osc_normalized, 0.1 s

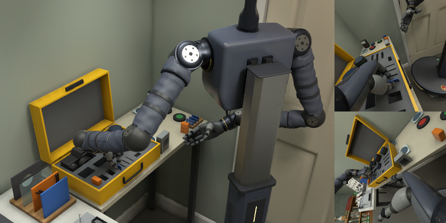R 174 112 161, -51 86 -9, 78 42 -46, 96, tips 15 -12 123, 21 106 124, 4 106 125, -13 107 122, -28 104 102. L 194 455 93, -15 -24 -96, -63 77 -9, 0, tips 15 -39 124, 16 -56 126, 6 -45 63, -10 -43 56, -22 -42 51. Base. Camera -1264 837 1290, 79 -32 -53, -36 -93 3

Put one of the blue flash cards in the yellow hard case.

[0.000, 0.000, 0.000, 0.000, 0.000, 0.000, -1.00, 0.000, 0.000, 0.000, 0.000, 0.000, 0.000, 0.000, 0.000, 0.000, 0.000, 0.000, 0.000, 0.000, 0.000, 0.000, 0.002, -0.005, 0.015, 0.000, 0.000, 0.000, 0.95, -0.007, 0.017, 0.001, -0.006, -0.017, 0.000, 0.000, 0.000, 0.000, 0.000, 0.000, 0.000, 0.000, 0.000, 0.000, 0.000, 0.000, 0.000]
